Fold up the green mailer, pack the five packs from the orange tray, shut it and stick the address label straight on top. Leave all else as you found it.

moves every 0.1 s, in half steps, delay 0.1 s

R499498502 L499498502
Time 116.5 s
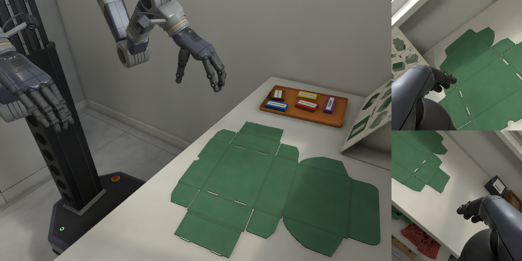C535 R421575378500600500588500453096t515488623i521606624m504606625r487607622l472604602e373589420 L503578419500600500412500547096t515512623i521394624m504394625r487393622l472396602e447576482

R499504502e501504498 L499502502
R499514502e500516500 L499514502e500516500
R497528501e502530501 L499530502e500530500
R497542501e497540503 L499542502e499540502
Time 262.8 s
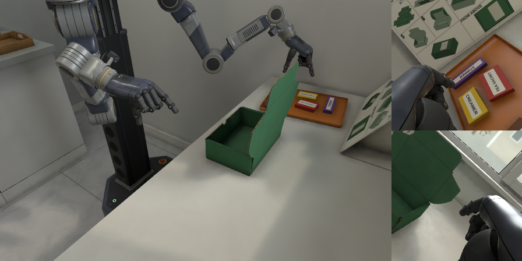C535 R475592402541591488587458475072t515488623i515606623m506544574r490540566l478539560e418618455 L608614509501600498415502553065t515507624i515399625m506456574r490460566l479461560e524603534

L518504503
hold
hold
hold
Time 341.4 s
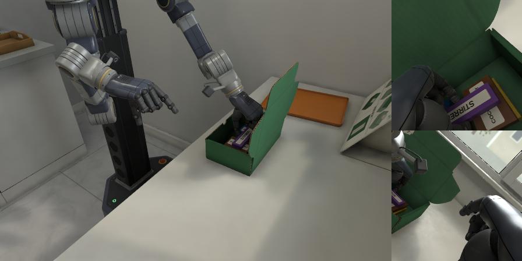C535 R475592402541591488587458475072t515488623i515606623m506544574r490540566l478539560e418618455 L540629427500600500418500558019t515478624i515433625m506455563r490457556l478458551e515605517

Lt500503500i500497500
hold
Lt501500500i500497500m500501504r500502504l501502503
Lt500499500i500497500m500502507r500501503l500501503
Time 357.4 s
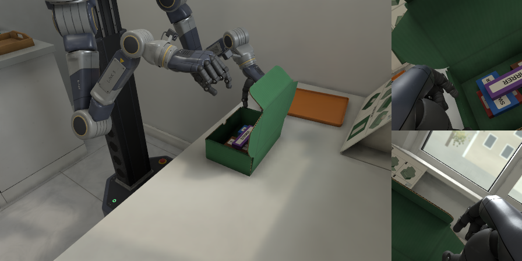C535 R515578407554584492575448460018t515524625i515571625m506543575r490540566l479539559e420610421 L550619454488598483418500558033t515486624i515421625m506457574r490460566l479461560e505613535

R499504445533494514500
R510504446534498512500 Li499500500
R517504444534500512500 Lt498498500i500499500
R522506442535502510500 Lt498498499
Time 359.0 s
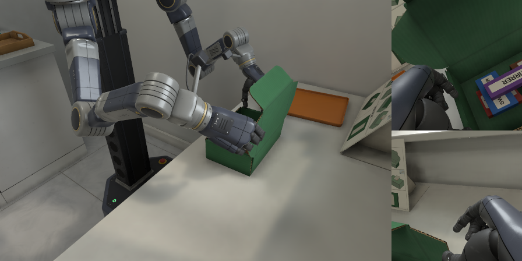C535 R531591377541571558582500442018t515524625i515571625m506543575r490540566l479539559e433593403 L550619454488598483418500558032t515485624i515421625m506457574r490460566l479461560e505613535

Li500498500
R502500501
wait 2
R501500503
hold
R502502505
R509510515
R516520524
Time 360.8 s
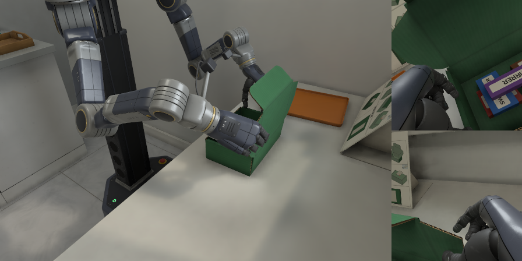C535 R535597384541571558582500442014t516526625i515568626m506543575r490540566l479539559e434597406 L550619454488598483418500558032t515485625i515421626m506457574r490460566l479461560e505613535

Rt500505500i500495500
Rt500504500i500495500
Rt499504500i500495500 Lt500499500i500498500
Rt499505500i500494500
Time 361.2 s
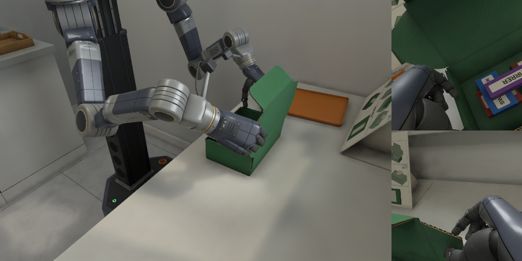C535 R535597383541571558582500442006t515531625i516562626m506543575r490540566l479539559e434597406 L550619454488598483418500558032t515486624i515420625m506457574r490460566l479461560e505613536

Ri500494500
Rt500505500i500494500
Rt500505500i501494500
Rt500505500i501494500 Lt499499501
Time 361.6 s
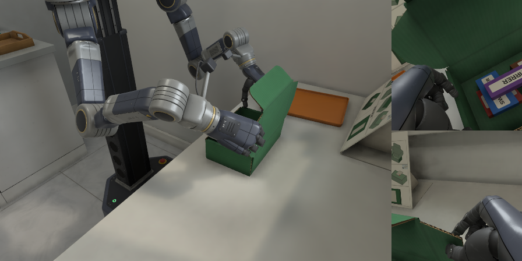C535 R535597384541571558582500442000t515537625i516556626m506543575r490540566l479539559e434597406 L550619454488598483418500558032t515486624i515420625m506457574r490460566l479461560e505613536

Rt500505500i501495500
Rt500502499i500497499 Li500499501
Rt501514495i502485494m500500498r500500499l500500499
Rt503527487i505475487m500500497r500500497l501500497 Li500501500
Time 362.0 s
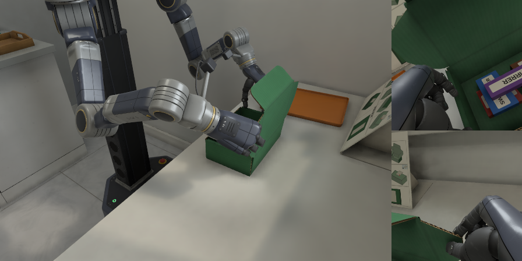C535 R535597383541571558581500442000t515537625i517551625m506543574r490540566l479539559e434597406 L550619454488598483418500558033t515486625i515419626m506457574r490460566l479461560e506613535

Rt505536481i507469481m500500497 Lt500493499i501506499m500500499r500500499l500500499
Rm500500497r500500497 Lt500489499i501511499m500500497r500500497l501500497
R499498502t505536482i507467481m500500497r500500497l501500497 Lt500487499i501512499
R496498505500506500500t505535482m500500497 Lt500492500i500505500m500500497r500500497l501499497
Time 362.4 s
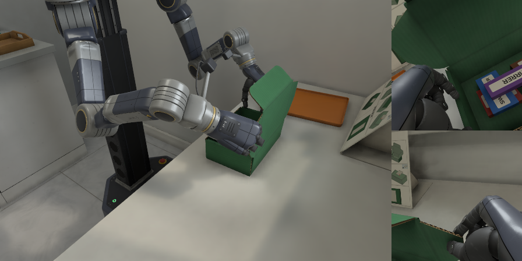C535 R535597384541571558581500442000t515540624i517551625m506543570r490540562l479539556e434597406 L550619455487598483418499558027t515485624i516428625m507457572r490460564l479461558e505613535

R490498509500520500500m500500497r500500497 Lt500495499i500499500m500500497r500500497l501500497
R487500514500532500500t505533482i507465479m500500497r500500497l500500498 Lt499500500i499492501m500500503r500500502l500500502
R486498518500536500500 Lt499502500i499491501r500500502l500500503
R485498520500534500500m500500497r499501497l500501498 Li499489501r500500502
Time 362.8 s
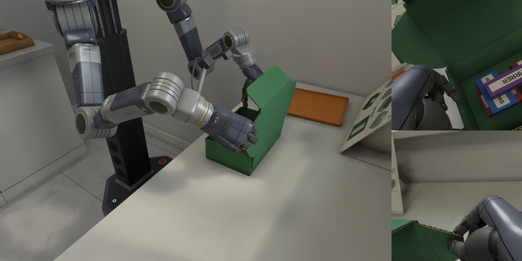C535 R533597385552571548568500427000t514541624i517552626m506544567r491540559l479539553e430603413 L550619454488598483418500558028t515485624i515428625m507457573r490460564l479461558e506613535

R489500521500534500500 Li500489500r500500502
R490500524500536500500 Li500490500l500500501
R492500525500536500500m500501498r500501499l500501499e493520532 Li500492500
R495502528501534503500
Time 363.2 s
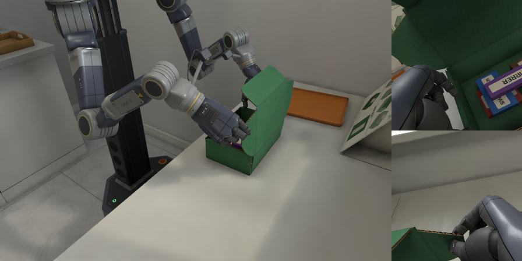C535 R530597388564570532545499411000t513541624i517552626m506544564r490541557l479540552e428608421 L550619454488598483418500558034t515486624i515417625m507457574r490460566l479461559e506613535

R496502529501534503500 Li500498500
R500502530500534500500t508532483m500501499r500502499l500501499 Li500499501
R501504533500534500500 Li500501501
R505504535501534503500 Lt501500501i500503501
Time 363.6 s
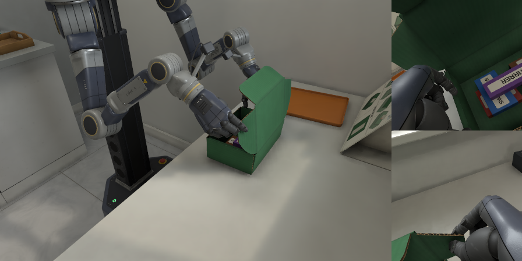C535 R529596392570570514520499402000t513542623i517552626m506545563r490543556l478541551e429611426 L550619454488598483418500558035t514487624i515416626m507457574r490460566l479461560e506613535

R509504541501534503500 Li500503500
R510502537499526502500 Li500504500
R507502525500512500500 Lt502499500
Li500503499
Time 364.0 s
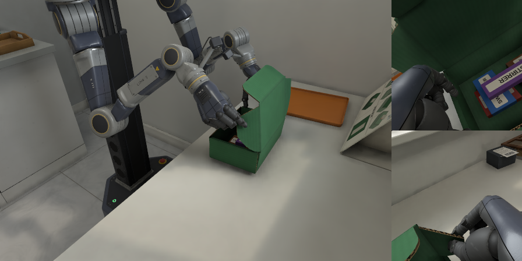C535 R530596397571570500501499400000t514541624i517552626m506545563r490543556l478542550e433611429 L551619455488598483418500558034t513487625i515419626m507457574r490460566l479461560e506613535

R501504507 Lt503498500
R501504507501498503500t508533483i507465480
Lt504498501i500499500
hold
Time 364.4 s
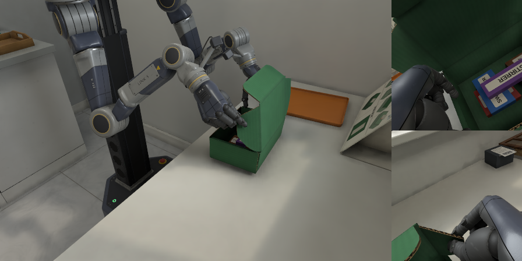C535 R530596397571570500500500400000t514541624i517552626m506545563r490543556l478542550e434611429 L550619455487598484418499558032t514486624i515421625m507457574r490460566l479461560e506613535

Rt507527487i506471485 Lt504498501
R502502510t502511496i502489496
R503500514t500499500i500501500 Lt504498500
R501500518t500498500i500502500
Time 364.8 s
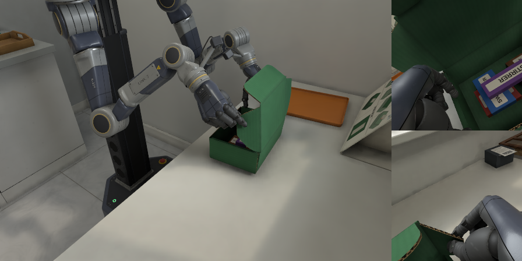C535 R530596398571570500500500400000t514540624i517554626m506545563r490543556l478542550e434611429 L551619455487598484418499558033t514486625i515421625m507457574r490460566l479461560e506613535

R499500517t500497500i500502500 Lt504498500
R497500516t500496500i500501499
R498502514t500489500i499508498m500501503r500499502l500500503
R499502513499486502500t500485500i499514497m500498507r500498506l500499503
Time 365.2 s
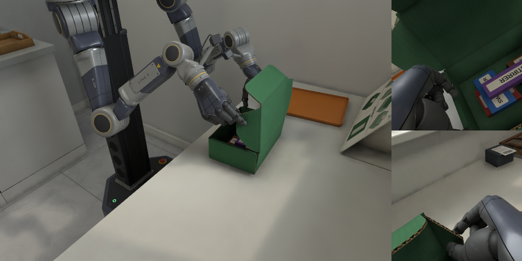C535 R530596401571570501501500400003t514536624i516562627m506546563r490543556l478542551e434612430 L550619455488598483419500558033t515486624i515421625m507457574r490460566l479461560e506613535

R498500510499470502500i499513496m500497506r500498504l501498506
R497498507500464500500t501493500i500508497m500499506r500498507l500499503 Lt503497500
R498498506500464500500m500500505l501498503
R499500506500464500500i501497499m500500505r500499505l501499503e481498488 Li500500501
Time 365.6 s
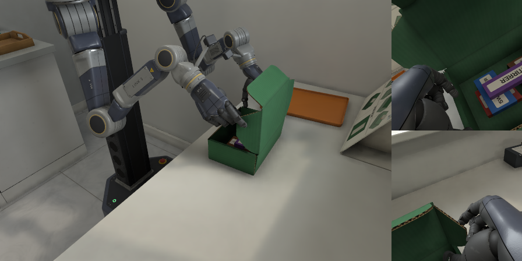C535 R529596403568571517524500403023t515524624i514579623m506544571r490540564l478540556e429612430 L550619455488598483419500558033t516486624i515420625m507457574r490460566l479461560e506613535

R502500505500464500500i501494500m500500503r500500502l501499503
R502500505500464500500i501492501
R502500505501464498500i501492501l500500501
R505500504501464498500i501492501l500500501
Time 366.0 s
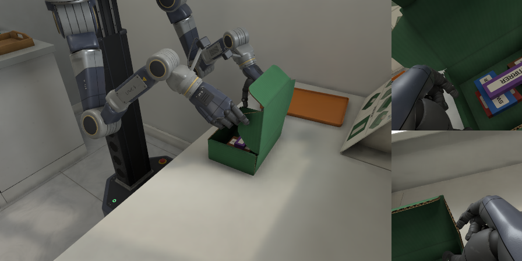C535 R530596404562571535549500413021t515523624i515576624m506544574r490540566l479539559e427611426 L550619455488598483419500558033t516486624i515421626m507457574r490460566l479461560e505613536

R507502505502464501500i501491501
R508500506502464501500 Lt502497501
R507500503500466500500i501492500
R492500483500468500500 Li500500499
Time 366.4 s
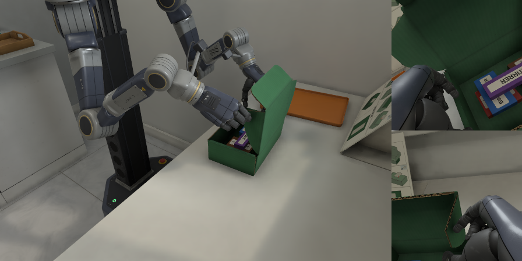C535 R531596405550571550570500429017t515523624i515568625m506544574r490540566l479539559e428608420 L550619455488598483418500558032t516486625i515421626m507457574r490460566l479461560e505613536

R475500461500470500500 Lt501497500
R475498446500478500500i500499500 Li499500499
R483498443500488500500i500501500
R492498462500494500500i500502500e498484475
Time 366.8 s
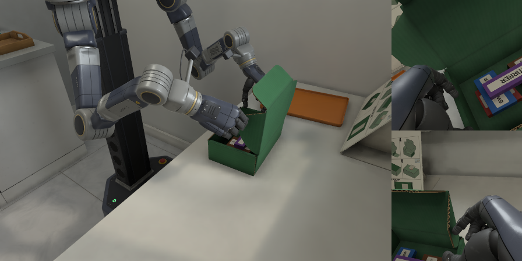C535 R526596395541571557581500442016t515524624i516566625m506544574r490540566l479539559e427604413 L550619455487598483418499558032t516486625i515421625m507457574r490460566l479461560e506613535

R497498486i500504500 Lt500497500i500500501
Ri499503500
Ri499503500
Li501499500
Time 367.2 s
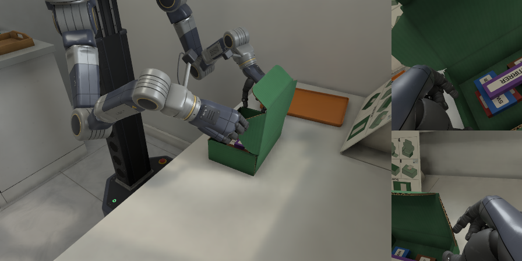C535 R525596394541571558582500442018t515524624i515569625m506544574r490540566l479539559e427603412 L550619455488598483418500558032t516486625i515422626m507457574r490460566l479461560e505613535

R499502502497500501500t500495500i500505500 L500508504t500494500i501505500
R485508511488498508500t500491500i500509500 L510474522497496501500t499494500i500506500
R470512520478498515500 L525436539494492504500i500505500e533486503
R462514527473496517500 L548414540485492511500t499495500i500505500
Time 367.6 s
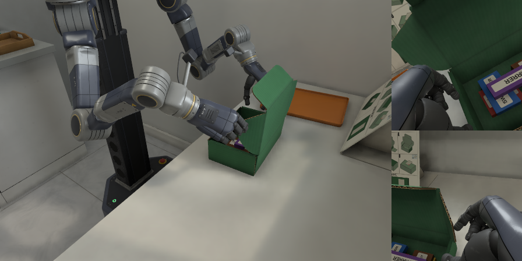C535 R522598395536578552582500443029t515517624i515578625m506544574r490540566l479539559e425604413 L553613458487597481417500555024t515481625i515426626m507457574r490460566l479461560e508612536

R466516529472496519500 L566416528476496516500t500496499i500505499
R476520531472496521500 L576422521471500518500t501490498i501511498m500500498r500499498l500500498
R485522530472496521500 L580426517468500519500t500498499i500503499m499500500r500499500l501500500
R498524536472498519500 L580444501468500519500t500494499i500506499m500500499r500500499l500500499
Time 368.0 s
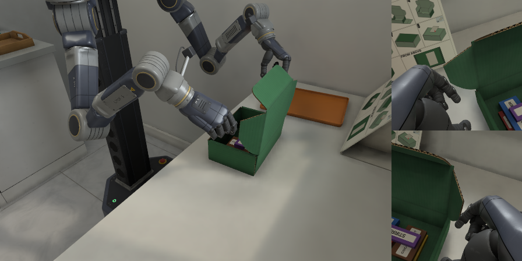C535 R516603401522591535584500445031t515515624i515579625m506544574r490540566l479539559e424605414 L569595462475589462416500554013t516473623i516434624m506457573r490459565l479461559e521605535

R508528538473498517500 L576466485468500519500t499504501i499495501m500500502r500500501l500500501
R517546538477500514500 L564490473468500519500
R521558533483500510500e506508516 L548508468471500518500
R513540521491500505500 L525510478482498512500
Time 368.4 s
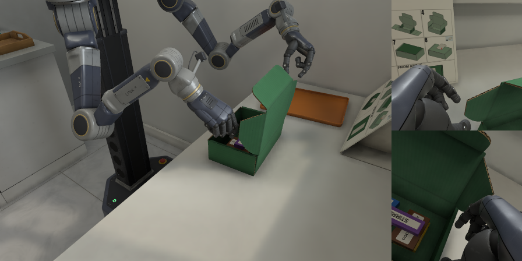C535 R519613408512597519584500446032t515515624i515579625m506544574r490540566l479539559e426606416 L583591457462573443416499555018t515476624i515430625m506457575r490459566l479461559e527601533

L506506492492498503500
R497500503 L496502500
hold
hold
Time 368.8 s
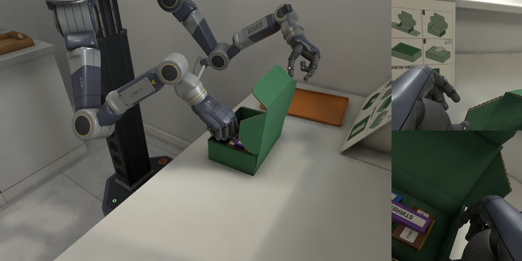C535 R520614409512598518584500446032t515515624i515579625m506544574r490540566l479539559e425607417 L583592456462570440416500554019t515477624i515430625m506457575r490459566l479461559e526601532

hold
L498500499
L496500498
hold
hold
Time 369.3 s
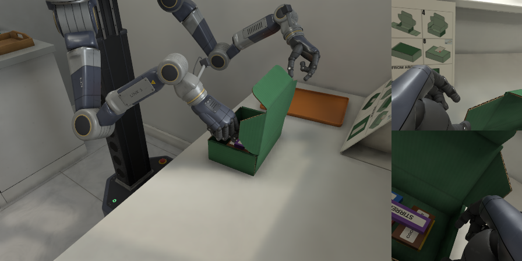C535 R520614409512598518584500446032t515515624i515579625m506544574r490540566l479539559e425607417 L583592455462570440416500554019t515477624i515430625m506457575r490459566l479461559e526602532

hold
R499516497 L491510490
R498532495 L483520478
R496532494 L479524472
R496522498 L481520474
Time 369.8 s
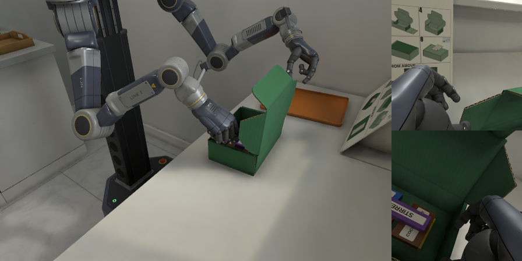C535 R520619408512598518584500446032t515514624i515579625m506544574r490540566l479539559e424608420 L581595452462571440416500554019t515477624i515430625m506457575r490459566l479461559e524603531

R497516501499500502500 L487512486
L496506494
Rt498499501
hold
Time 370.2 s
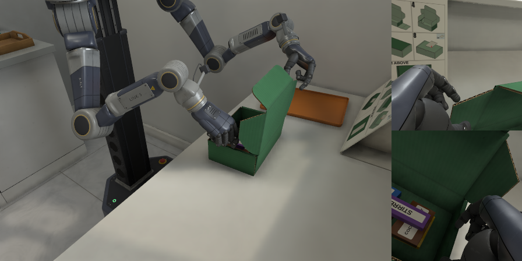C535 R520619408511598517584500446032t517514624i515579625m506544574r490540566l479539559e424608419 L579597449462570440416500554019t515477624i515430625m506457575r490459566l479461559e522604531

Rt497500501
hold
hold
hold
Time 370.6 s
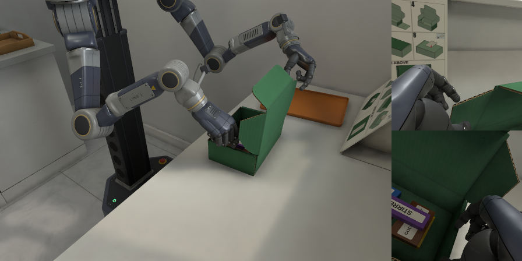C535 R520619407511598518584501446032t516515625i515579625m506544574r490540566l479539559e424608419 L579597449462570440416500554019t515477624i515430625m506457575r490459566l479461559e522604531

Rt496499500i500501501 L498498499
hold
L500498500
Rt496500500
Rt495499500 Lt500494500i500505500
hold
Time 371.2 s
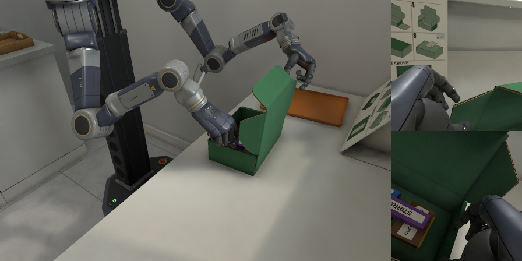C535 R520619407511598517584500446032t516514625i515579626m506544574r490540566l479539559e424608419 L579597449462570440416500554019t515477624i515430625m506457575r490459566l479461559e523604531

Ri500502500 Li500505500
Lt500495500i500505500
Rt494499500 Li500505500
Lt500496500i500505500
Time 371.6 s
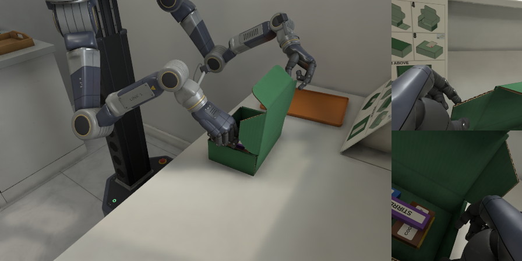C535 R520619408511598517584500445032t516514625i515579626m506544574r490540566l479539559e424608419 L579597449462570440416500554009t515470624i515436625m506457575r490459566l479461559e523604531

Lt500496500i500505500
Ri500502500 Lt500496500i501505500
Lt500496500i501505500
Lt500495500i501505500
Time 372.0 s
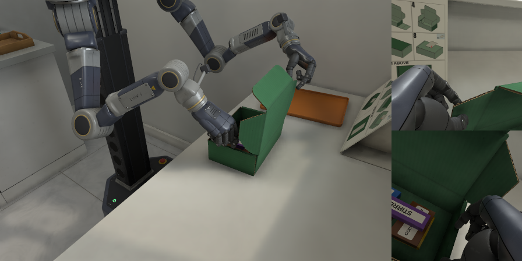C535 R520619408511598517584500445032t516514625i515579626m506544574r490540566l479539559e424608419 L579597449462570440416500554001t515465624i516442626m506457575r490459566l479461559e523604531

Rt493499499 Lt500495500i500505500
Lt500495500i500505500
Ri500503499 Lt500495500i500502500
Lt501493498i502508497m500500499
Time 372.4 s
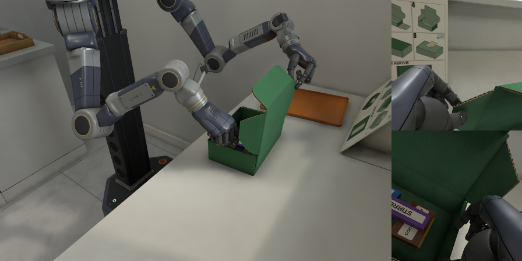C535 R520619408512598517584500445032t515514624i515579625m506544574r490540566l479539559e424608419 L579597449462570440416500554000t515461625i516446626m506457575r490459566l479461559e523604531

Ri501503500 Lt502481491i504521490m500500497r500500498l500500498
Lt504470484i507532482r500500497l501500497
Rt494499501i501500501 Lt504467482i507534480m500500497
L493498501500492500500m500500497r500500497l501499497
